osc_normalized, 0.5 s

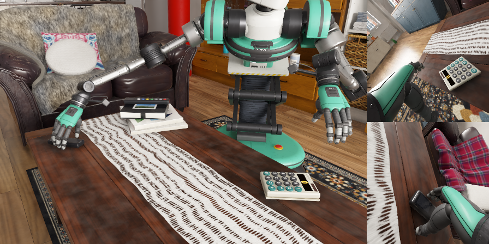R 561 -726 466, -1 -27 -96, 100 -5 0, 87, tips 15 -5 124, 21 98 125, 4 98 125, -13 99 122, -27 97 106. L 643 170 614, 2 0 -100, -99 -11 -2, 96, tips 15 30 112, 21 -123 113, 4 -123 114, -12 -124 110, -29 -119 91. Camera 1517 -83 990, -90 -17 -39, -19 98 -1

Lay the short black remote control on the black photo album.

[-0.001, -0.005, 0.009, 0.000, 0.000, 0.000, -0.41, -0.001, 0.084, -0.003, 0.000, -0.075, 0.000, 0.000, -0.074, 0.000, 0.000, -0.068, 0.000, 0.003, -0.084, 0.027, 0.000, 0.000, 0.000, 0.000, 0.000, 0.000, -1.00, 0.000, 0.000, 0.000, 0.000, 0.000, 0.000, 0.000, 0.000, 0.000, 0.000, 0.000, 0.000, 0.000, 0.000, 0.000]
